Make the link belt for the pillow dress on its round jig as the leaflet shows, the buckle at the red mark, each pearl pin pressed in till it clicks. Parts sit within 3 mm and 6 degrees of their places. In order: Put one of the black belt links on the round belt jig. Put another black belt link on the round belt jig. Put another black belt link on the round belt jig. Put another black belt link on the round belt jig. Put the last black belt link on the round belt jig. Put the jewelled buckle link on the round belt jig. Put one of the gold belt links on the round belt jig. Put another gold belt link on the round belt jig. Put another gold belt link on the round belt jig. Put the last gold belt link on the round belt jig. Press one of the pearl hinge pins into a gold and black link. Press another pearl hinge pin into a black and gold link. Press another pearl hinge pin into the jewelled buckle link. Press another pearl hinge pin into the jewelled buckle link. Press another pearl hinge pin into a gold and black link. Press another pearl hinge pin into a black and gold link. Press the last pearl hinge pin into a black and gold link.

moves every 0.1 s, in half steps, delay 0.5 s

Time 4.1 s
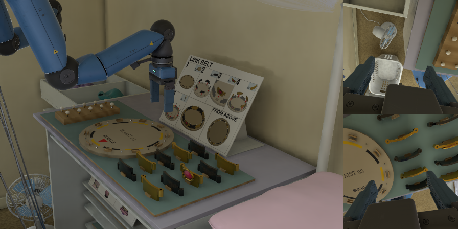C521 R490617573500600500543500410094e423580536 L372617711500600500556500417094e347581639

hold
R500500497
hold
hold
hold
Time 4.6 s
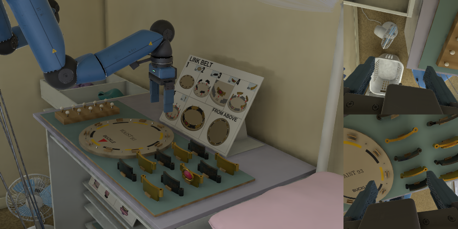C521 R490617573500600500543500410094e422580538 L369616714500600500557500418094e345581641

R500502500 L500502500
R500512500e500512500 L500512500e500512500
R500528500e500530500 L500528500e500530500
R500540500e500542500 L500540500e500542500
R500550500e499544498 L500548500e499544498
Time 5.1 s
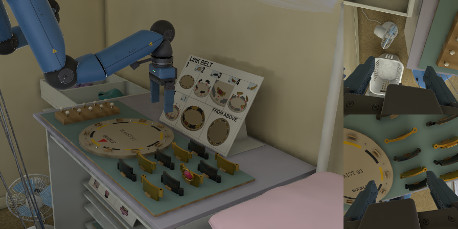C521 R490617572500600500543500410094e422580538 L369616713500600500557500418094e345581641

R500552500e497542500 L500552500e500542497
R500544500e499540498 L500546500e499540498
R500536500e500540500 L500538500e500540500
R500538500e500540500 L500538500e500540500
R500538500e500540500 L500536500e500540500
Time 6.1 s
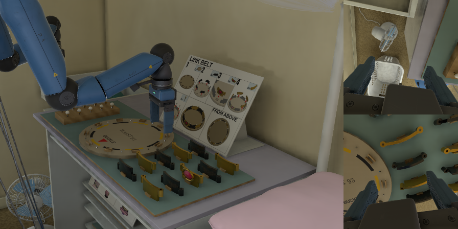C521 R490635573500600500543500410094e422597538 L369635713500600500557500418094e345597641

R499502498
hold
hold
hold
R500500500500502500460
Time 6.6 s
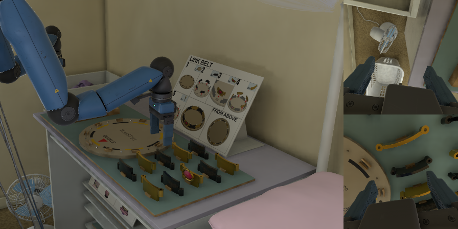C521 R490645573500600500543500410094e422608538 L369645713500600500557500418094e345608641

R500500500500504500460
R500502497500510500460
R500502497500514500500
R500502497500518500500
R500502497500524500460
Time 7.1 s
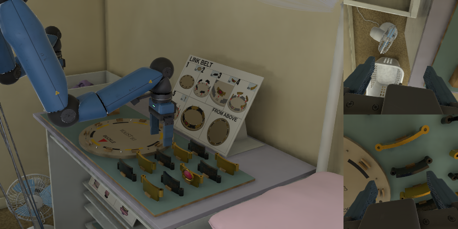C521 R490645573500600500543500410094e422609538 L369645713500600500557500418094e345609641

R500504494500530500462
R500506494500532500500
R502506493500532500500
R502504493500534500500
R500502494500536500500
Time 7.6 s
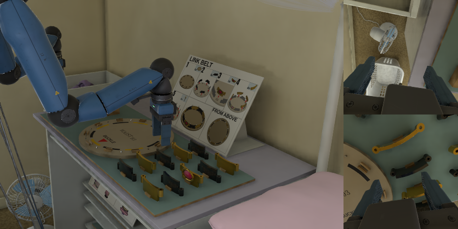C521 R490645572500600500533500406068e422609538 L369645713500600500557500418094e345609641

R500504494500536500500
R500504494500534500500
R500504494500534500500
R500504494500534500500
R500504494500534500500
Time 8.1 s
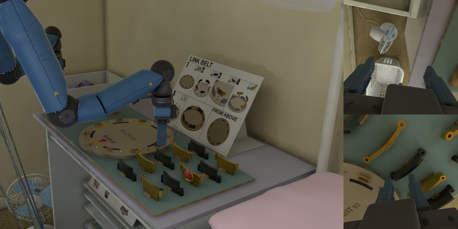C521 R490647571500600500503500400030e421609537 L369645713500600500557500418094e345609641

R500504494500534500500
R502504493500534500500
R502504493500534500500
R499504493500536500500
R499504493500534500500
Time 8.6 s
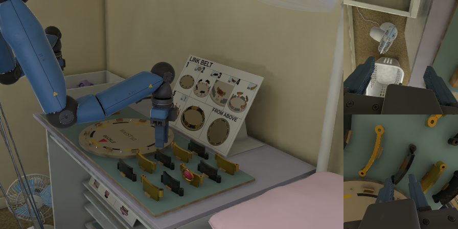C521 R491648569500600500470500405030e421609537 L369645713500600500557500418094e345609641

R500504494500532500500
R502504496500530500500
R502502496500526500500
R500502497500520500500
R500502497499516498500
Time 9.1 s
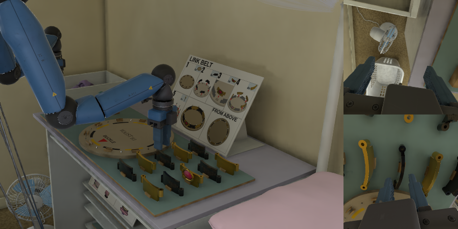C521 R491649568500600500440500420030e421609536 L369645713500600500557500418094e345609641

R500500497499510498500
R499500498500506500500
hold
hold
hold
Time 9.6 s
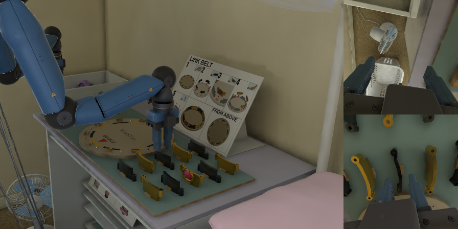C521 R491650567500600500421500439030e420610535 L369645713500600500557500418094e345609641

R501506502
R503514500
R503522500
R500526500
R500526500
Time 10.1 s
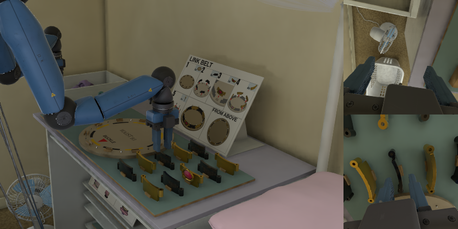C521 R491650566500600500418500443030e420610535 L369645713500600500557500418094e345609641

R500524500
R500520500
R500514500
R500506500
hold
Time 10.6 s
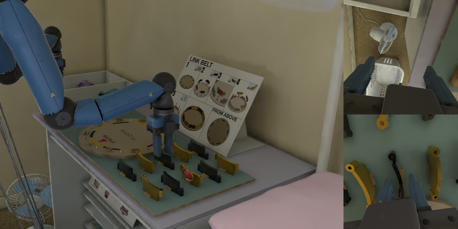C521 R492656566500600500418500443030e420610535 L369645713500600500557500418094e345609641

R500500500502500499470
hold
R500498500500500500500
R500498500
hold
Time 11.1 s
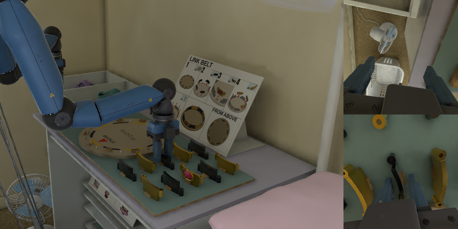C521 R492660566500600500418500443030e419610535 L369645713500600500557500418094e345609641

hold
hold
hold
R500490500
R500480500
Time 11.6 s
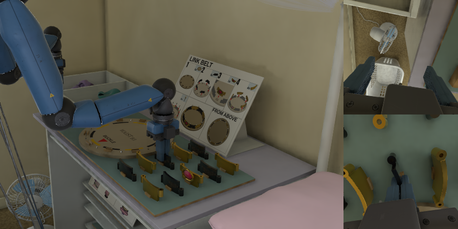C521 R492660566500600500418500443007e419610535 L369645713500600500557500418094e345609641

R500468500
R500460500
R500456500
R500458500
R498466501500498500500
R500474503500494500500
R500478506500486500500
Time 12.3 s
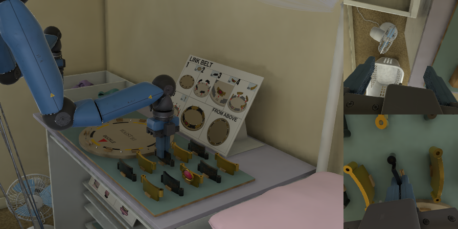C521 R492656566500600500418500443007e419610535 L369645713500600500557500418094e345609641

R498480507500478500500
R498488510498472501500
R498496513498468501500
R497500515500466500500
R497500518500464500500
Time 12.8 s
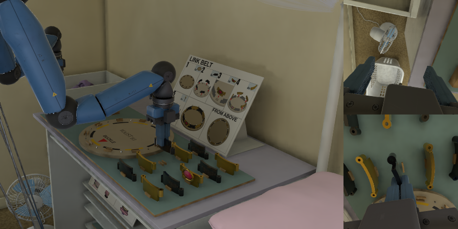C521 R492646567501600500419501441007e421609536 L369645713500600500557500418094e345609641

R498500520500464500500
R498500520501464502500
R497498521501464502500
R497498521502464499500
R496500520502464499500
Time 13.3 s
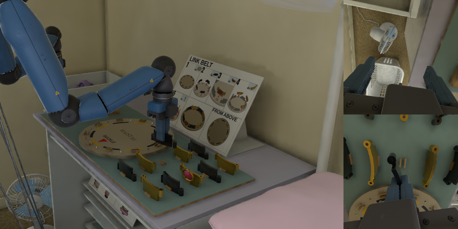C521 R491643570500600500438500422007e423609537 L369645713500600500557500418094e345609641

R496500520500466500500
R497498521500464500500
R497498521500464500500
R497498521500464500500
R497498521500464500500
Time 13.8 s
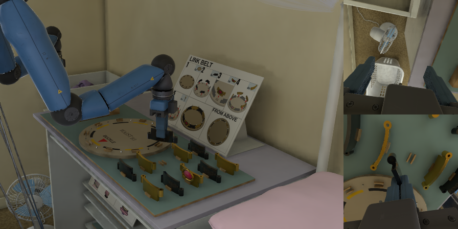C521 R490643575500600500468500405007e423608540 L369645713500600500557500418094e345609641

R497498521500466500500
R497500521500466500500
R497500521500464500500
R495500522500464500500
R497500521500464500500
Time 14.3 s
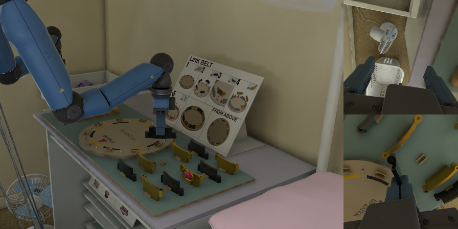C521 R490643581500600500502500400007e424607542 L369645713500600500557500418094e345609641

R496498520500464500500
R496498520500464500500
R497500518500464500500
R499504517500466500500
R499510514502468499500
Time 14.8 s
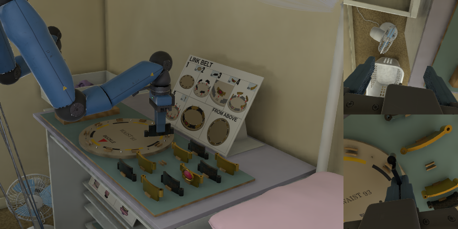C521 R489643587500600500536500407007e425606545 L369645713500600500557500418094e345609641

R498516510502470499500
R498522507500476500500
R500520506500484500500
R500514503500490500500
R498516501
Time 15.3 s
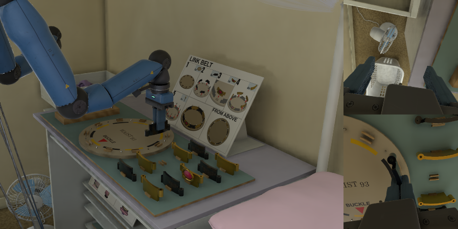C521 R488644592500600500565500424007e426606547 L369645713500600500557500418094e345609641

R498520501
R499520498
R499514498
R500506500
hold
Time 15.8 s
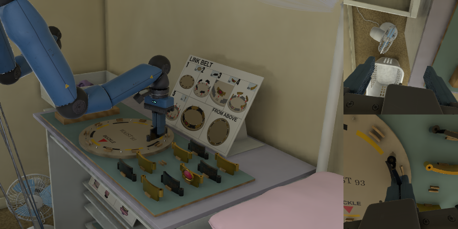C521 R488649594500600500579500439007e425606547 L369645713500600500557500418094e345609641

hold
hold
R500500500
R500502500
R500504500
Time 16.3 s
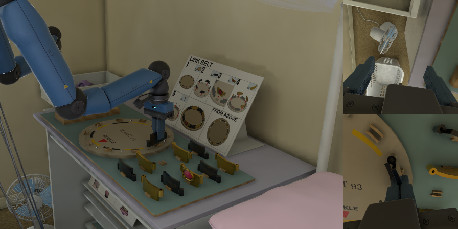C521 R488653594500600500579500439007e425606547 L369645713500600500557500418094e345609641

R500506500
R500506500
R500504500
R500504500
R500508500
R500510500
R500500500
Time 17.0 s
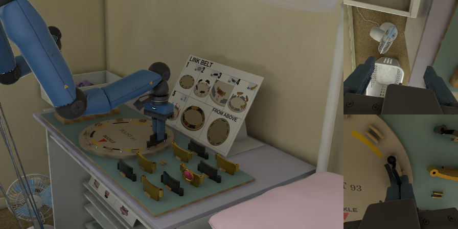C521 R488654594500600500579500439007e425606547 L369645713500600500557500418094e345609641

hold
hold
hold
hold
hold
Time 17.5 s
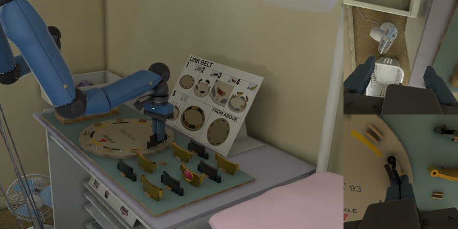C521 R488654594500600500579500439007e425606547 L369645713500600500557500418094e345609641

hold
R499500498
R499502498
R499504498
hold
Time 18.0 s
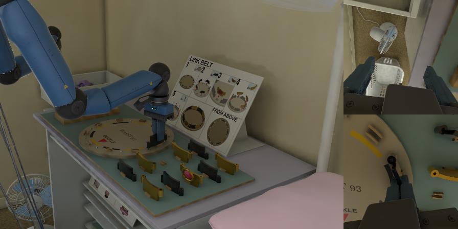C521 R488654594500600500579500439007e425606547 L369645713500600500557500418094e345609641

R500502500
R500504500
R500504500
R499504498
R499502498
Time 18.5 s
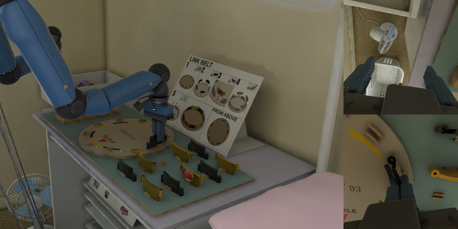C521 R488655594500600500579500439007e424606547 L369645713500600500557500418094e345609641

R499502498
hold
hold
R500500500500500500523
hold
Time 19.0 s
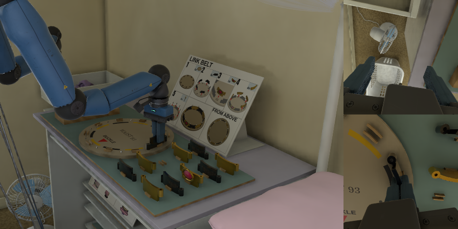C521 R488656594500600500579500439007e424606546 L369645714500600500557500418094e345609641

hold
hold
hold
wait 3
R499494498
R499488498
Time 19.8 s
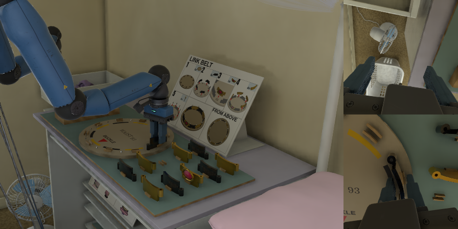C521 R488656594500600500579500439029e424606546 L369645713500600500557500418094e345609641

R500480500
R500474500
R500472500
R500474500
R503478500500496500500
R506482498498490501500
R513484497498480501500
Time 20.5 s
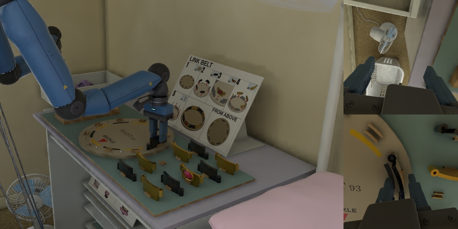C521 R488654594500600500579500439030e424606546 L369645713500600500557500418094e345609641

R519486494500472500500
R525490492500468500500
R530496493500466500500
R533500493500466500500
R535500491500466500500
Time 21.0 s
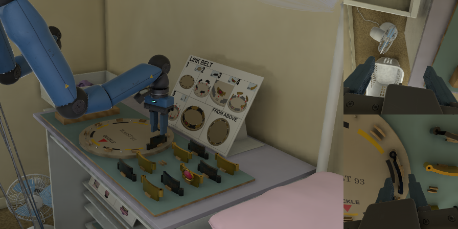C521 R488647594500600500581500442030e426606547 L369645713500600500557500418094e345609641

R536500490500466500500
R536498490500464500500
R536498490500464500500
R536498493500466500500
R535500491502466499500
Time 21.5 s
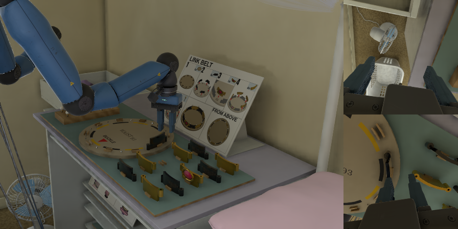C521 R496645592500600500595500469030e431603549 L369645713500600500557500418094e345609641

R536500490502466499500
R536500490500466500500
R536498490499466498500
R533504490499466498500
R532508491500466500500
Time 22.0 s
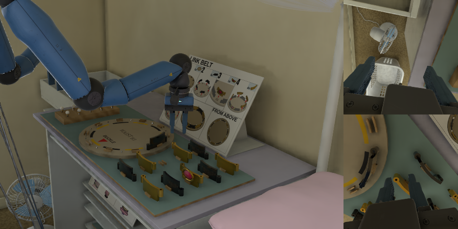C521 R506645590499600500600501502030e438599550 L369645713500600500557500418094e345609641

R526514491500468500500
R520516493502470499500
R513514497502478499500
R507510499500486500500
R503506500
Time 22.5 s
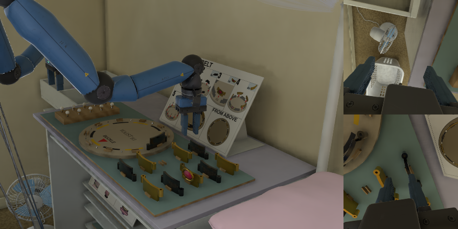C521 R516646587500600500594500535030e445595551 L369645713500600500557500418094e345609641

hold
hold
hold
R500506500
R500516500
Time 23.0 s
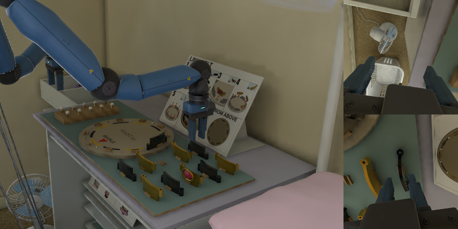C521 R521650586499600500583501556030e449592551 L369645713500600500557500418094e345609641

R500524500
R500526500
R499526498
R499524498
R499520498
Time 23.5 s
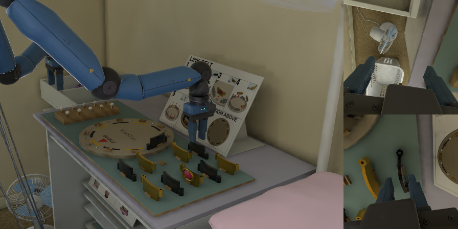C521 R521651586500600500582500557030e449592551 L369645713500600500557500418094e345609641

R500514500
hold
hold
R500500500500500500470
hold
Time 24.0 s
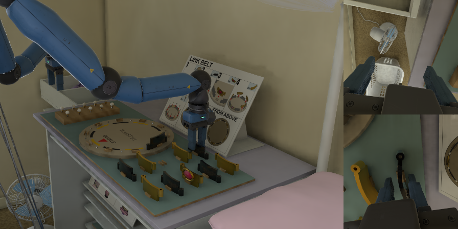C521 R521658586499600500582501557030e449592551 L369645713500600500557500418094e345609641

hold
hold
hold
hold
hold
hold
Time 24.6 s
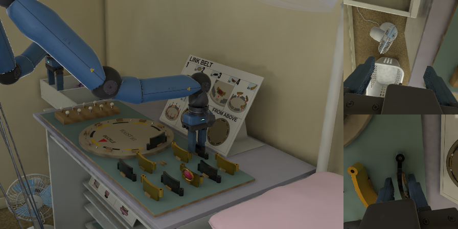C521 R521660586499600500582501557030e450591551 L369645713500600500557500418094e345609641

R500490500
R500478500
R500466500
R499458498
R499454498
R500456500500500500500
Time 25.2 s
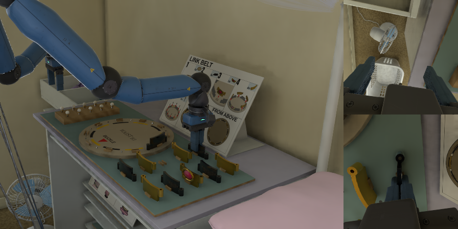C521 R521660586499600500582501557007e450591551 L369645713500600500557500418094e345609641

R497466503500502500500
R492476506500506500500
R486480512500514500500
R480480517500522500500
R473488523500528500500
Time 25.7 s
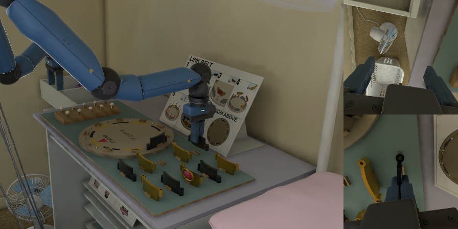C521 R521650586500600500583500557007e449592551 L369645713500600500557500418094e345609641

R465496530500532500500
R459498538500534500500
R453500543500536500500
R449500548501536502500
R446500548501536502500
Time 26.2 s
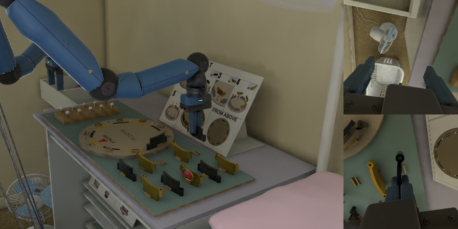C521 R518643588500600500588500548007e447593552 L369645713500600500557500418094e345609641

R445500549500536500500
R445498549500536500500
R445498549501536502500
R446498548501536502500
R445500549500536500500
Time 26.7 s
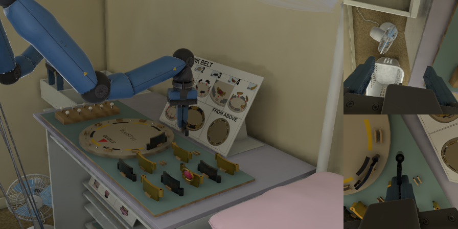C521 R506643599500600500599500517007e440596555 L369645713500600500557500418094e345609641

R446500551500536500500
R446500551500536500500
R443498551501536502500
R443498551501534502500
R445498549500536500500
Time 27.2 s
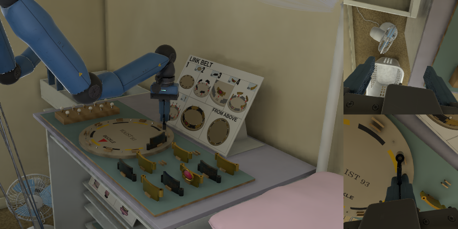C521 R491643613500600500598500482007e433598559 L369645713500600500557500418094e345609641

R445500549500536500500
R445500549501536502500
R445498549501536502500
R445498549500536500500
R449498548500536500500
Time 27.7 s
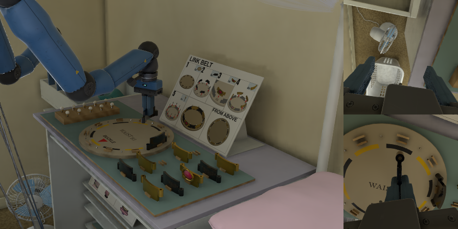C521 R476643627500600500587500450007e427598565 L369645713500600500557500418094e345609641

R453500543500536500500
R457504536500534500500
R465506533501534502500
R472512526501530502500
R477514519502524499500
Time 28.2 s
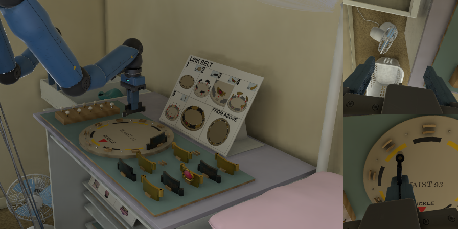C521 R460643641500600500564500423007e422596572 L369645713500600500557500418094e345609641

R483512514502516499500
R491512508500510500500
R497520503
R500528500
R500528500
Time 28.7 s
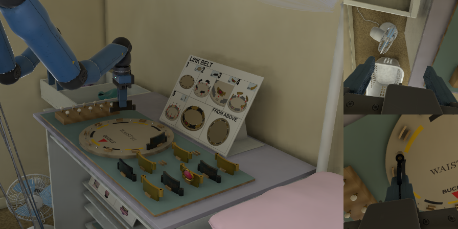C521 R450645651500600500536500407007e419593578 L369645713500600500557500418094e345609641

R500520500
R499510498
hold
hold
hold
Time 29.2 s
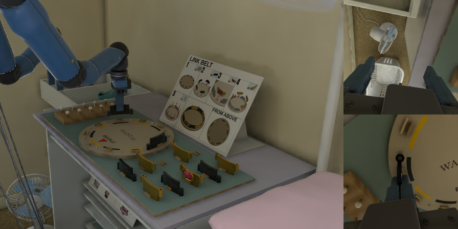C521 R447650653500600500528500404007e418592579 L369645713500600500557500418094e345609641

hold
R500500500
R500502500
R502504499
R500504497
R499504498
R498504501
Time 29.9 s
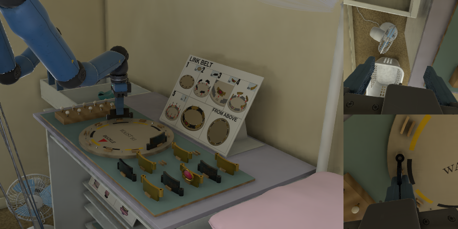C521 R447653653500600500528500404007e418592579 L369645713500600500557500418094e345609641

R500504500
R500506500
R500506500
R500504500
R499504498
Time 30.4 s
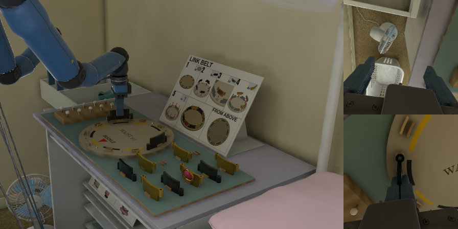C521 R447654653500600500528500404007e418593579 L369645713500600500557500418094e345609641

R499504498
R499504498
R500504500
hold
hold
